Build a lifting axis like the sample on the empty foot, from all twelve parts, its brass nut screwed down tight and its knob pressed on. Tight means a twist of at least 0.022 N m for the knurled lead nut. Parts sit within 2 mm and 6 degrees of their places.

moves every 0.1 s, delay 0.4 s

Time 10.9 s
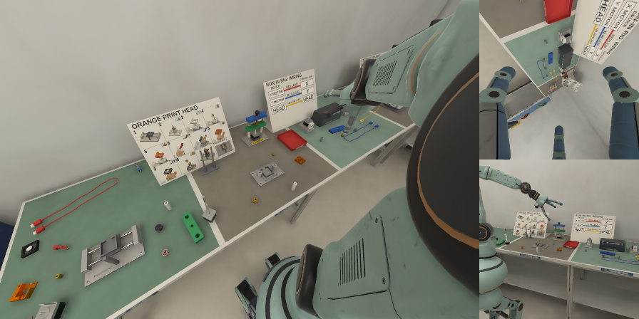C548 R593570372539561569503424565142t500418647i571541647m429541647e532507252 E469548

hold
hold
R496509503499498500500t500503500i497498500m503498500
R491520507496496500500t500512500i490494500m510494500
R486535505491494501500i490494500m510494500
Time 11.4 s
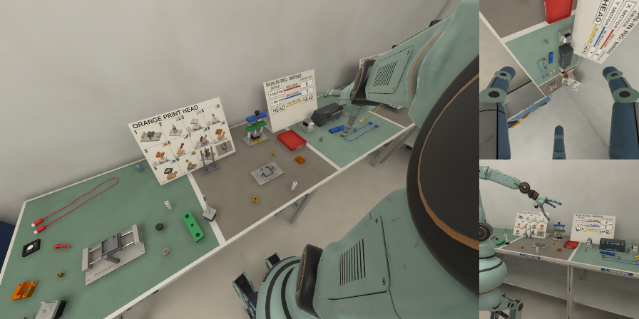C548 R593570372539561569503424565142t500418647i571541647m429541647e532507253 E469548

R483546498486494503500t500510500i491495500m509495500
R479555486479493505500t500507500i491495500m509495500
R476560477474493507500t500506500i491495500m509495500
R473559470472493509500t500505500i491495500m509495500
R472554467471493509500t500506500i491495500m509495500
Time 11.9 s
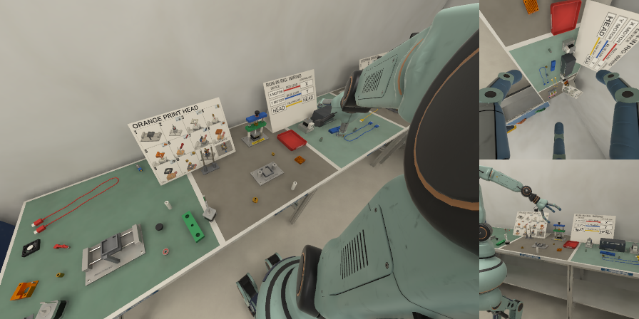C548 R587584373533570564499433574123t500430647i560535647m440535647e535506259 E469548

R470551465472492510500t500507500i491495500m509495500
R470549466473491511500t500508500i491494500m509495500
R472547473478491511500t500508500i490494500m510494500
R478543483484491509500t500508500i490494500m510494500
R487534492490494505500t500508500i489494500m510494500
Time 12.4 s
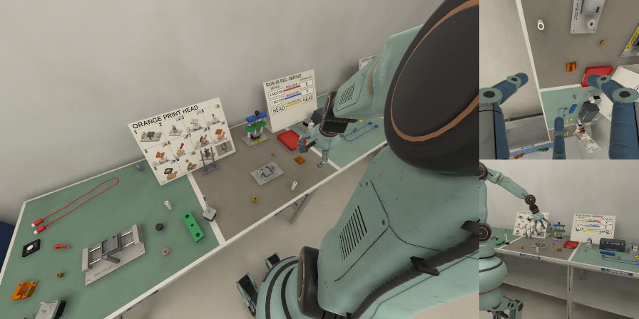C548 R574612358516594529495472596099t500439647i548528647m452528647e539507268 E469548

R494524499496497502500t500508500i489494500m511494500
R498512501t500511500i489494500m511494500
Rt500512499i489494499m511494499
Rt500513499i495497499m505497499
Rt500513500i496498500m504497500
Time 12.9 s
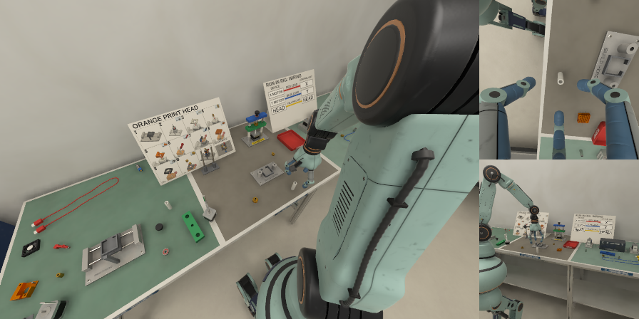C548 R562635347501600500483500599069t500451647i534519647m466520647e543511285 E469548

Rt500511500i498499500
Rt500505499i490494497m510494497
Rt500503500i499499500m501499500
Rt500507497i491495496m510495496
Rt500502500i504502501m497502501
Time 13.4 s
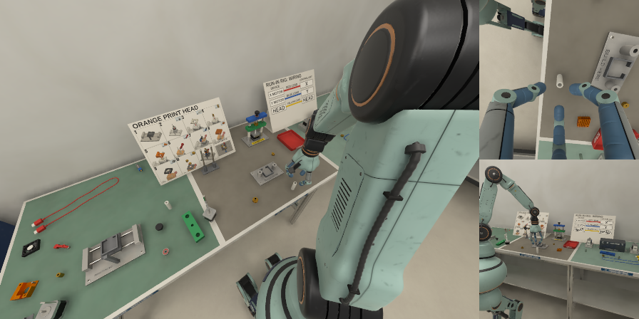C548 R562637347500600500483500599040t500470647i523513647m477513647e543512288 E469548

Rt500500501
Rm494503502
hold
hold
hold
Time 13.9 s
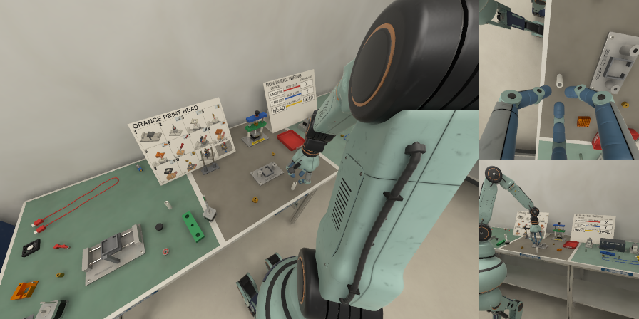C548 R562636347500600500483500599026t500477645i518510645m483510645e543512288 E469548

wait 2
R501508502
R502517504
R502525503
R501528502t500505500i496498500m504498500
R500524501
R500517500t500506500m504498500
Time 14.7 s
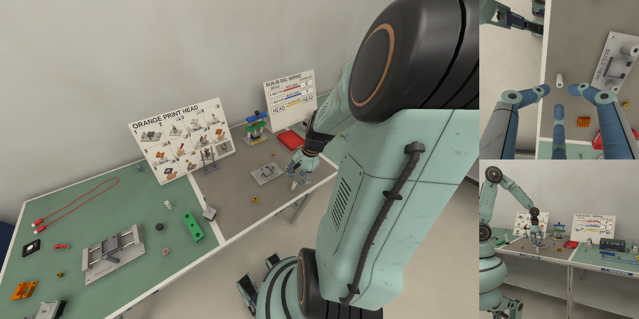C548 R562638347500600500483500599033t500475647i522512646m478512646e543512289 E469548

R500509499t500505500i496498500m504498500
Rt500505500m504498500
Rt500505500i496498500m504498500
Rt500505500i496498500m504498500
Rt500505500i496498500m504497500
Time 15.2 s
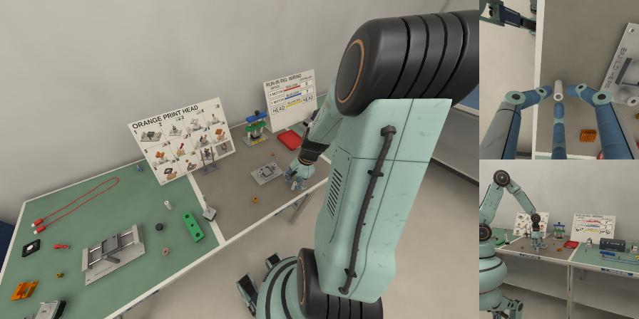C548 R562650348500600500483500599025t500480647i518510646m482510647e546517299 E469548

Rt500506500i496498500m504497500
Rt500501500i500499500m501499500
Rt500505497i494496496m507496496
Rt500510494i487492492m513493492
Rt500513492i483491490m517491489
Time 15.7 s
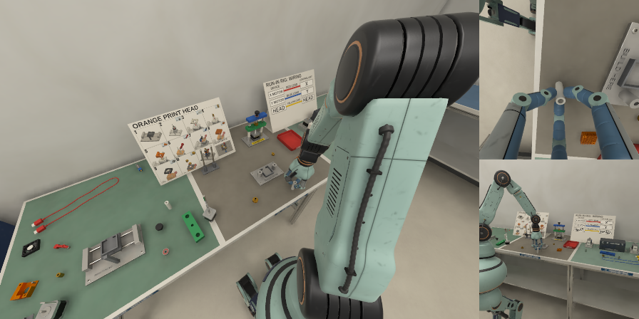C548 R562651348500600500483500599012t500488647i514508647m487507647e546517299 E469548

R500499500i484492491
R500491500
R500480500
R498466501500499500500t500510495
R494457502500497500500
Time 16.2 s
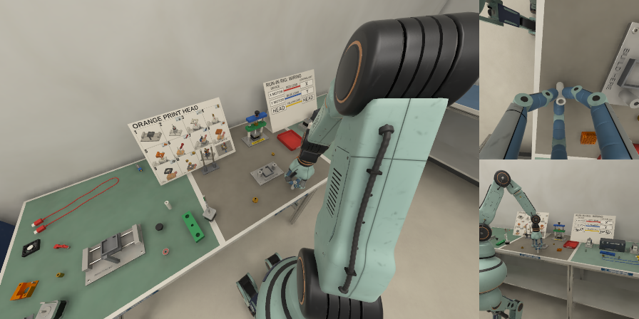C548 R562651348500600500483500599009t500490646i513507646m488506646e546517299 E469548

R483457507500493500500
R471464512499488500500
R459475518499483500500
R452487522500480501500
R449499524500478501500
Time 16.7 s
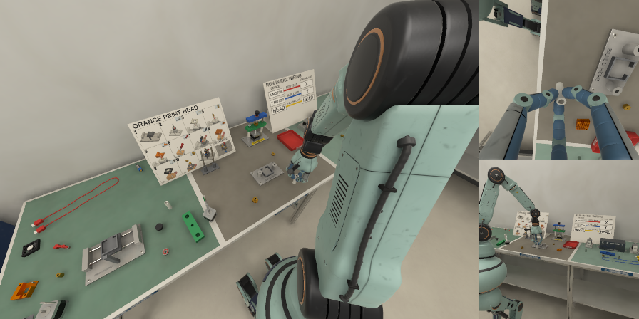C548 R561637349500600501481500598009t500490646i512507646m489506646e543512289 E469548

R450508523500478501500t500511494m516493491
R458519519500482501500
R469527514500487501500
R482526508500493501500
R493520503501497501500
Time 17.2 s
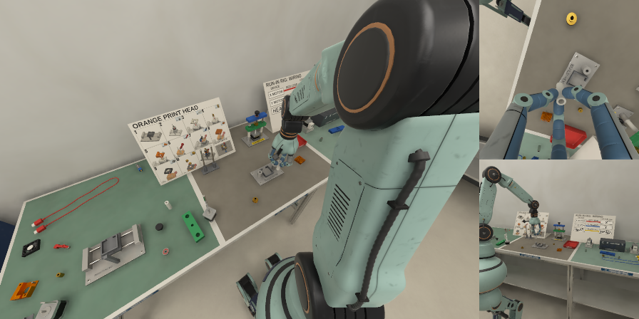C548 R540626358501600500451500587009t500490646i512507646m489506646e538512287 E469548

R498511500
hold
R500501500500500500500
Ri483492491m516494491
hold
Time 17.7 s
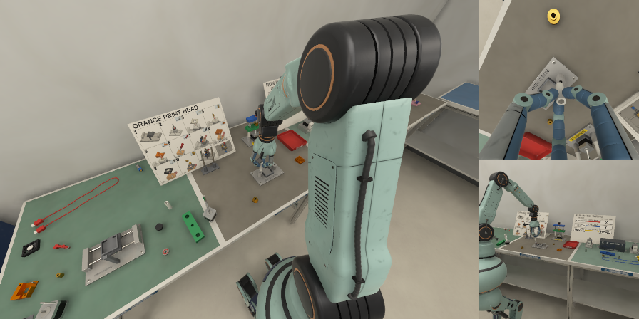C548 R525638364500600500434500575009t500490646i513507646m489506646e533518299 E469548

hold
hold
hold
hold
hold
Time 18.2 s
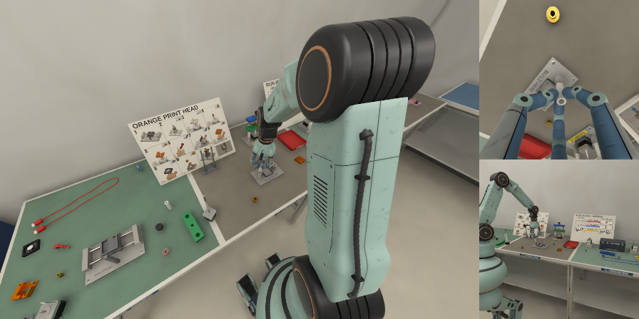C548 R525638364500600500434500575009t500490646i513507646m489506646e533518299 E469548

hold
R501504500501500502500
R502508501502500504500
R502509501502500503500
R501507500501500502500t500507496i486494492m513496493
R500504500t500503499i495498498m504499498
Rt500499500i501500500m499500500
R500501500t500497500i503501500m498501500
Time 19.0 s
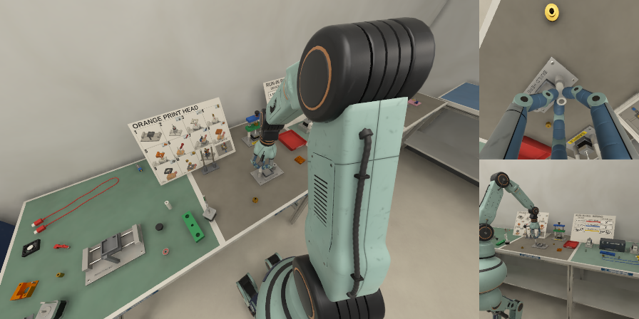C548 R526641365496600502434496575009t500490646i513507646m489506646e534518300 E469548

Rt500495500i504502500m496502500
Rt500488500i508505500m492505500
Rm493504500
Ri503502500m496503500
hold
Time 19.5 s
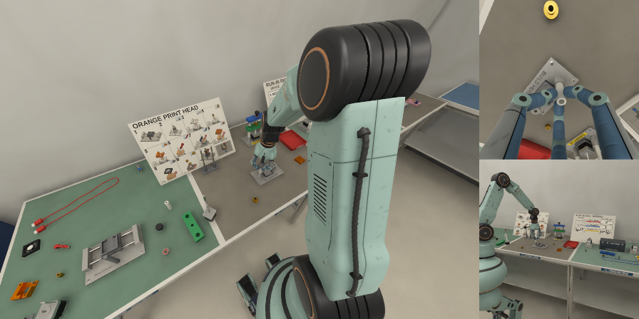C548 R526642365495600502434495575014t500487646i515508646m486508646e534519301 E469548

R500498500
R500489500
R500480500t500498500i501501500m498501500
R498477500499500497500
R495476501500499495500
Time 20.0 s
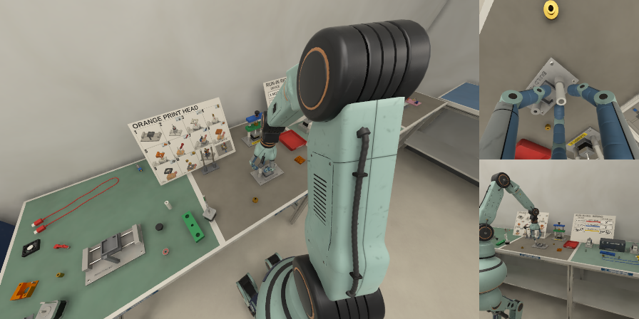C548 R526642365495600502434495575030t500477646i520512646m480512646e534519301 E469548

R486469507504496497500
R476461513510494500500
R463462520517491502500
R451466525521489504500
R443470526523489507500
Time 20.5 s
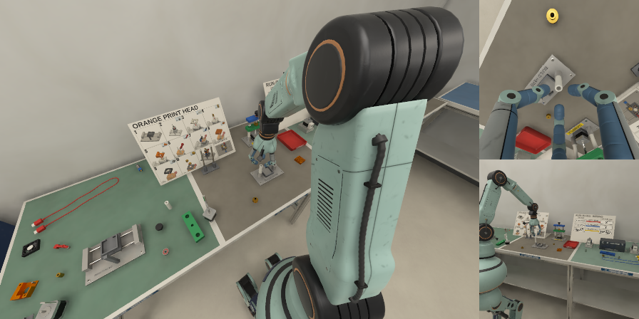C548 R524631365499600503433497574034t500475646i521512646m478513646e534516295 E469548

R439472524523489509500
R436472519522488510500
R435471514521488511500
R434471507518488512500
R433472500516488512500
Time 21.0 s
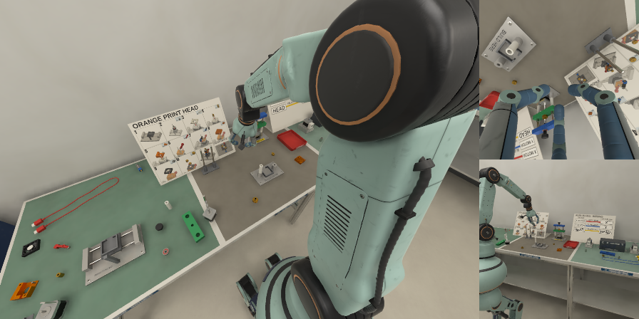C548 R496610380487591540422466552034t500475646i521513646m478513646e532511283 E469548

R432476492513487510500
R432482484509487508500
R433492473503486505500
R438504463498485500500
R447517454492485494500
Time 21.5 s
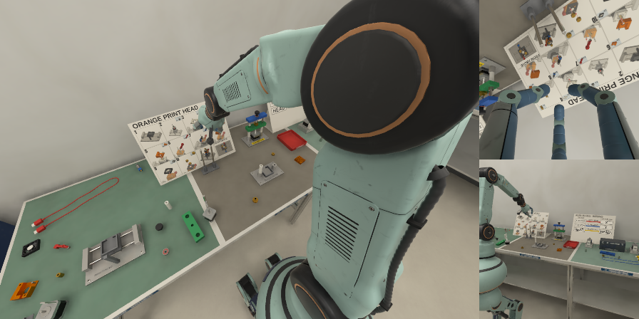C548 R460595383460570559423440520034t500475646i521513646m478513646e529511281 E469548

R457527447487486488500
R469532445484486483500
R480534445484486480500
R490533447484487478500
R497533450485488476500
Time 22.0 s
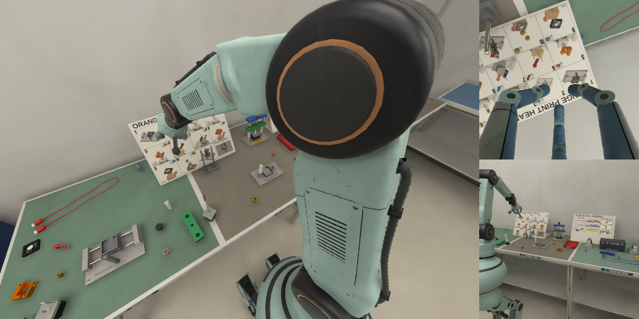C548 R431597365450574545418442504034t500475646i521513646m478513646e522513283 E469548

R501536454486488475500
R503540460487488476500
R501545471491490482500
R499547484495493489500
R499538493
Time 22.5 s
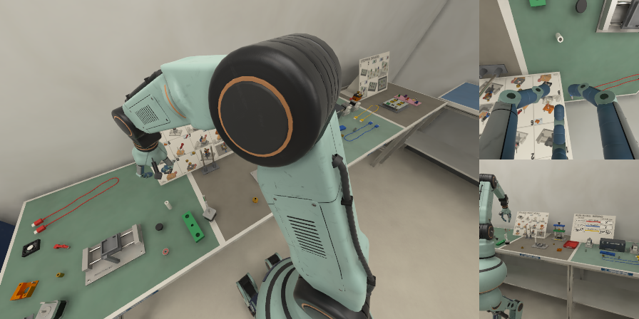C548 R424614336478597513403478494034t500475646i521513646m478513646e509519286 E469548

R499525497499499498500
R500512499
hold
hold
R500500500
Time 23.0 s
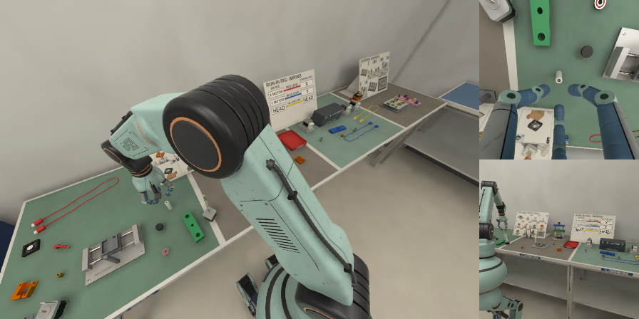C548 R425636324500600501401500483034t500475646i521513646m478513646e494530290 E469548

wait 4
R500508500
R501516501
R500523501500500501500
R500527500t500504500i496498500m503498500
R500524500
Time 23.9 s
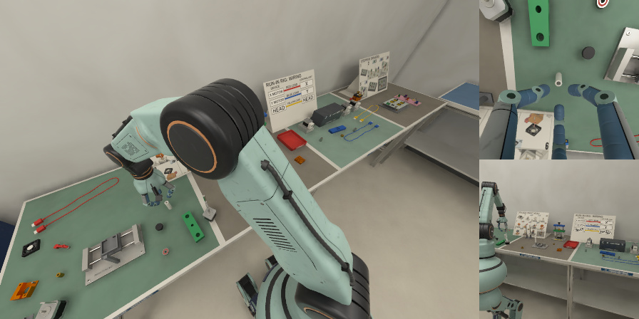C548 R425639324500600500401500483034t500475646i521513646m478513646e492531291 E469548

R500516500i496498500m503498500
R500508500t500504500i496497500m504498500
Ri496497500
Rt500504500m504498500
Rt500504500i496498500m504498500
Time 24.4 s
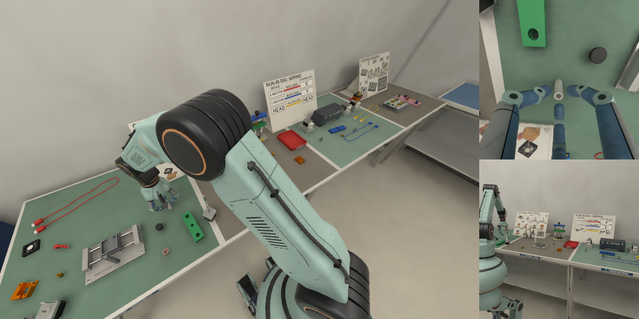C548 R425650324500600500401500483028t500478646i518511646m480511646e489535293 E469548

Ri496498500m504498500
Rt500504500i496498500m504498500
Rt500504500i496497500m504498500
Rt500499500i501500500m504497500
Rm504497500
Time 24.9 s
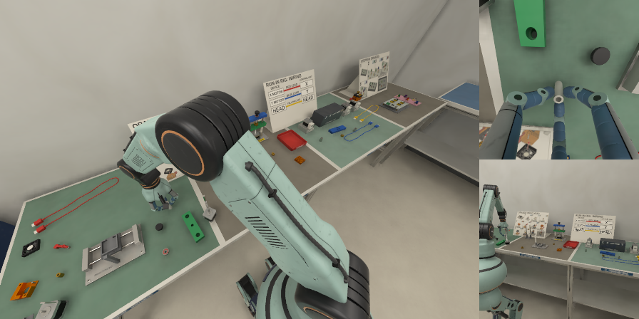C548 R425651324499600500401500483016t500484646i513508647m486508646e488536293 E469548

Rt500504498i494496497m503498498
Rt500510496i488493494m507496495
Rt500508498i490495496
Rt500507497i490494495m508495495
Rt500508496i489493494m510494494
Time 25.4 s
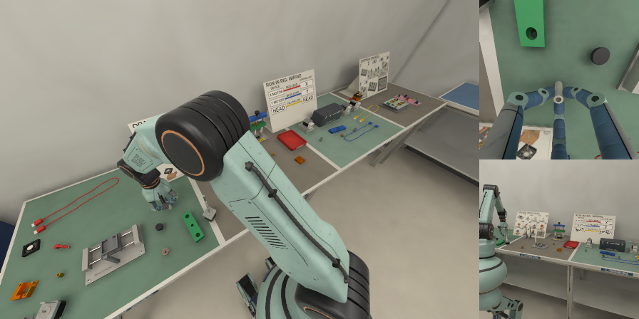C548 R425651324499600500401500483012t500484646i513507647m490506647e488536293 E469548

Rt500509496i489492493m511494494
hold
hold
R500490500
R500478500
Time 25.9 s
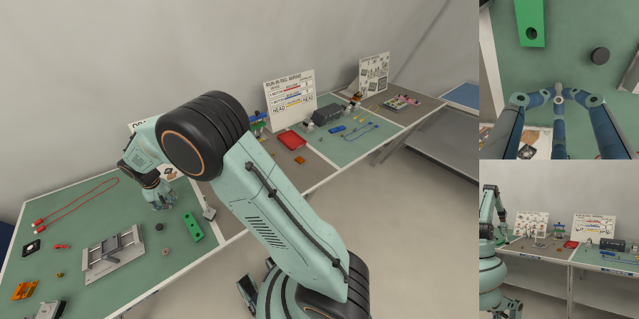C548 R425651324499600500401500483010t500486646i510507647m490506646e488536293 E469548

R503465501
R508457503
R520456509500501500500t500510495i487494493
R533460515t500512494i485493492m512493493
R543469519499502500500t500513494i484492491m513491492
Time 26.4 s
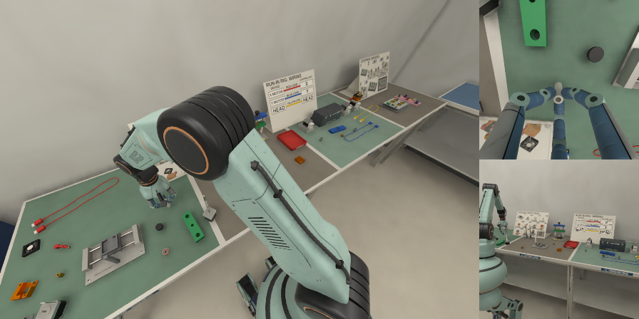C548 R425645324499600500401500483009t500486647i511506646m490506646e490534292 E469548

R548479521t500513493i484491490m514491491
R552486523500502499500
R553491523500502499500
R553495524500502499500
R553497524500502499500
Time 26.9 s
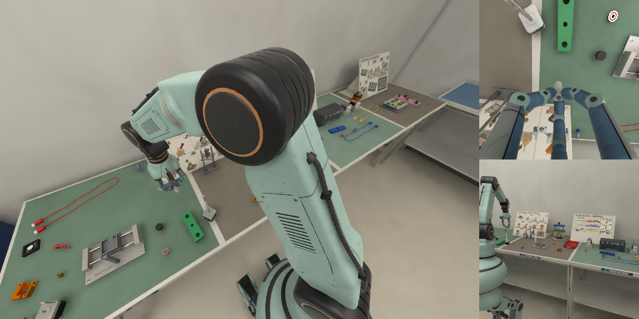C548 R444624333498600500401498485009t500486646i510506646m490506646e508520288 E469548

R554499524500502499500
R554500524500502499500
R554500524501502499500t499513494i483492490
R553501524501502498500
R554501524500502498500
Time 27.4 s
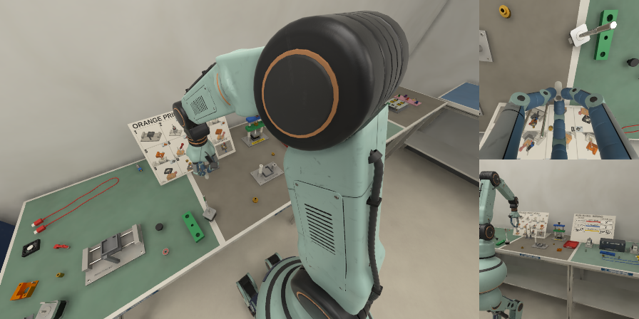C548 R473621345498600500401498489009t500486646i510506646m490506646e522515287 E469548

R554501524500502499500
R554500525500502499500
R554501525500502499500
R554503525501503499500
R553506524
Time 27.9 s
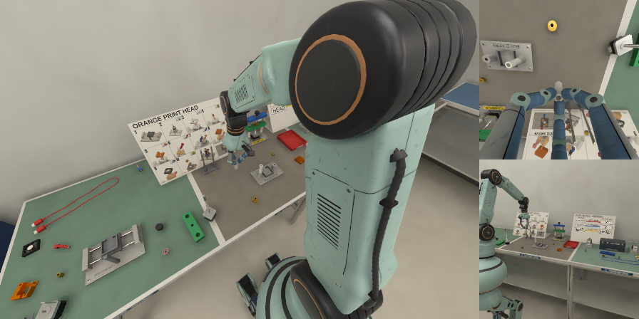C548 R499621357499600500400499492009t500487646i510507646m489506646e529513288 E469548

R552512523500502499500
R548520522500502499500
R538529518
R527535513501501499500t499513493m514492492
R514531507
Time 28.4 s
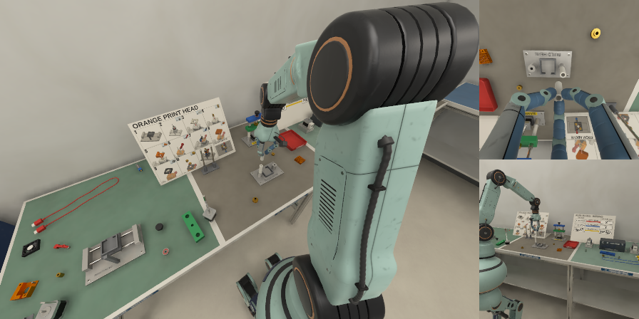C548 R528622370499600500400499496009t500487646i510507646m489506646e535515294 E469548

R505522503
R501512501500500499500t499512493m515491491
Rt499508496i490494494m510494494
Rt499508496
Rt499508496m512493493
